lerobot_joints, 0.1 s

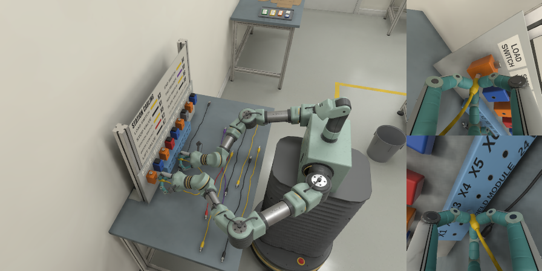R joints 81 -3 -110 68 35 -81 -51, 725 75 51, 94 0 -34, -34 0 -94, 11, tips 0 -16 132, 11 6 132, -11 6 131. L joints 86 51 -95 99 31 -56 -83, 724 296 165, 94 -1 -34, 34 0 94, 12, tips 0 16 132, 11 -6 131, -11 -7 132. Torso joints 280. Base. Camera 265 911 1299, 23 -62 -75, -95 -31 -3
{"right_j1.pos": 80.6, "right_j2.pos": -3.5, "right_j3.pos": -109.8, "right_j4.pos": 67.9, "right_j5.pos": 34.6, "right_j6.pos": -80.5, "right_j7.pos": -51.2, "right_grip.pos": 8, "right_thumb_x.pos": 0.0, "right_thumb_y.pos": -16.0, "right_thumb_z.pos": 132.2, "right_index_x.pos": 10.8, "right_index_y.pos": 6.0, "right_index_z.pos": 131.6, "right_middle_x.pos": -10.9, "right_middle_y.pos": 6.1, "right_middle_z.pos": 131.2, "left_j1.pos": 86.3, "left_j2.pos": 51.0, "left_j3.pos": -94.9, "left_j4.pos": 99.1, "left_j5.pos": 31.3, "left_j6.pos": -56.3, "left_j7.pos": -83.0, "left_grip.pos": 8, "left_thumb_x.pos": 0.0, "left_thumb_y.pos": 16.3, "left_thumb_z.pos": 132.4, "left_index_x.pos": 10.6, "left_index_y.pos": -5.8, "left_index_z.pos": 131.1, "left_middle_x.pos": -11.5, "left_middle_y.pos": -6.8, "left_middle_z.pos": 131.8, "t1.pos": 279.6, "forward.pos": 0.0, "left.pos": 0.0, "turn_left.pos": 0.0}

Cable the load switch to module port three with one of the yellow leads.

{"right_j1.pos": 80.5, "right_j2.pos": -4.0, "right_j3.pos": -110.1, "right_j4.pos": 66.2, "right_j5.pos": 34.4, "right_j6.pos": -78.9, "right_j7.pos": -51.9, "right_grip.pos": 0, "right_thumb_x.pos": 0.0, "right_thumb_y.pos": -1.0, "right_thumb_z.pos": 122.1, "right_index_x.pos": -7.7, "right_index_y.pos": -4.6, "right_index_z.pos": 115.3, "right_middle_x.pos": 5.8, "right_middle_y.pos": -3.6, "right_middle_z.pos": 116.8, "left_j1.pos": 86.4, "left_j2.pos": 50.4, "left_j3.pos": -95.1, "left_j4.pos": 97.7, "left_j5.pos": 31.6, "left_j6.pos": -55.3, "left_j7.pos": -83.7, "left_grip.pos": 0, "left_thumb_x.pos": 0.0, "left_thumb_y.pos": 2.3, "left_thumb_z.pos": 123.4, "left_index_x.pos": -4.4, "left_index_y.pos": 3.2, "left_index_z.pos": 119.2, "left_middle_x.pos": 4.9, "left_middle_y.pos": 3.2, "left_middle_z.pos": 118.8, "t1.pos": 279.4, "forward.pos": 0.0, "left.pos": 0.1, "turn_left.pos": 0.0}
